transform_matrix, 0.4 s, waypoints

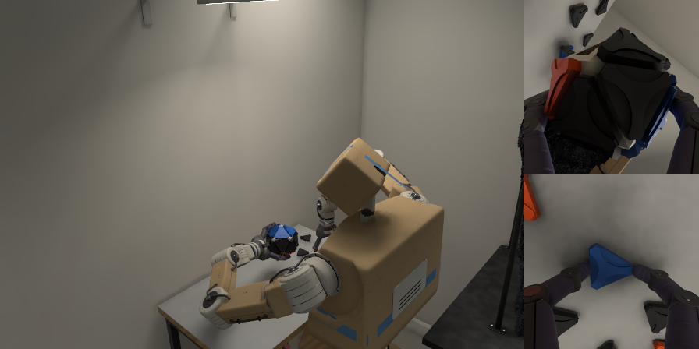R 391 -302 21, 1 2 -100, 38 92 2, 43, tips 0 -30 146, 0 30 146. L 446 -84 168, 7 -97 -21, 64 -12 76, 115, tips 0 65 148, 0 -67 148. Base. Camera -529 935 1020, 67 -64 -38, -71 -70 -5
right matrix: -0.924 0.382 0.008 0.391 0.382 0.924 0.017 -0.302 -0.001 0.018 -1.000 0.021; gripper: 0.043; thumb: 0.000 -0.030 0.146; index: 0.000 0.030 0.146
left matrix: 0.767 0.637 0.071 0.446 0.189 -0.119 -0.975 -0.084 -0.613 0.761 -0.212 0.168; gripper: 0.115; thumb: 0.000 0.065 0.148; index: 0.000 -0.067 0.148
base: 0.000 0.000 0.000

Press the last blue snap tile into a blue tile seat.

right matrix: -0.945 0.327 -0.011 0.398 0.324 0.940 0.104 -0.296 0.044 0.095 -0.994 0.078; gripper: 0.027; thumb: 0.000 -0.020 0.144; index: 0.000 0.017 0.144
left matrix: 0.767 0.637 0.071 0.446 0.189 -0.119 -0.975 -0.084 -0.613 0.761 -0.212 0.169; gripper: 0.100; thumb: 0.000 0.035 0.150; index: 0.000 -0.019 0.150
